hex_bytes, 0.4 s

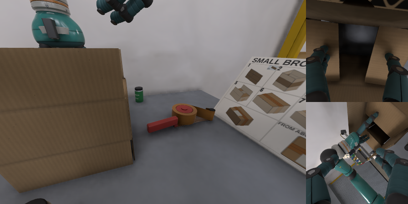R -73 -93 227, -84 49 24, 29 77 -56, 86, tips 0 -52 145, 12 51 146, -12 51 147. L -204 81 276, 0 100 0, 95 0 31, 126, tips 0 75 145, 12 -73 147, -12 -73 147. Base. Head 0 26. Camera 1070, 0 44 90, 100 0 0

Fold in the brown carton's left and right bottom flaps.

6A8886858B8079841750D8008008008008008008008008008008008008008008000008008008008007E97FB8007F47FF800800800800800
